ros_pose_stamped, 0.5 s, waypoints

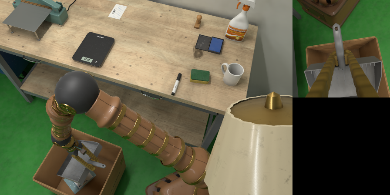R 487 474 546, -28 -24 -93, -66 75 1, 17. Camera -21 390 1979, 47 -23 -86, -43 -90 0
pose: {position: {x: 0.4871, y: 0.4744, z: 0.5462}, orientation: {x: 0.349, y: -0.918, z: 0.063, w: 0.176}}
gripper: {position: 0.0173}

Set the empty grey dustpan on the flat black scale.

pose: {position: {x: 0.4898, y: 0.4738, z: 0.7469}, orientation: {x: 0.238, y: -0.970, z: 0.009, w: 0.051}}
gripper: {position: 0.0004}
